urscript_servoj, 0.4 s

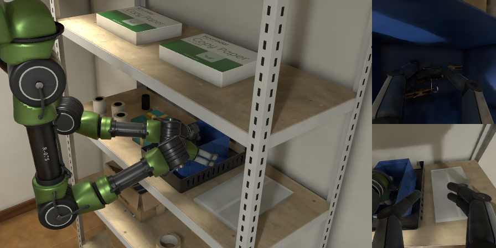R joints 17 -5 118 56 -76 55, 592 -246 1130, 85 1 -53, 1 -100 -1, 52, tips 0 -35 146, 12 34 147, -12 34 147. L joints -36 32 54 -61 -53 -129, 686 -45 1000, 36 35 -87, 93 -8 35, 24, tips 0 22 146, 12 -16 145, -12 -22 147. Torso joints 788. Camera -239 -1150 1933, 55 67 -49, 78 -62 3
servoj([0.2942, -0.0910, 2.0545, 0.9852, -1.3243, 0.9561]) # right
rq_move(149) # right
set_thumb([0.000, -0.035, 0.146]) # right
set_index([0.012, 0.034, 0.147]) # right
set_middle([-0.012, 0.034, 0.147]) # right
servoj([-0.6361, 0.5539, 0.9475, -1.0561, -0.9235, -2.2459]) # left
rq_move(207) # left
set_thumb([0.000, 0.022, 0.146]) # left
set_index([0.012, -0.016, 0.145]) # left
set_middle([-0.012, -0.022, 0.147]) # left
set_torso([0.788])

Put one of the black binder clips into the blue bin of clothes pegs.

set_thumb([0.000, -0.036, 0.146]) # right
rq_move(195) # left
set_thumb([0.000, 0.025, 0.145]) # left
set_index([0.012, -0.019, 0.145]) # left
set_middle([-0.012, -0.026, 0.147]) # left
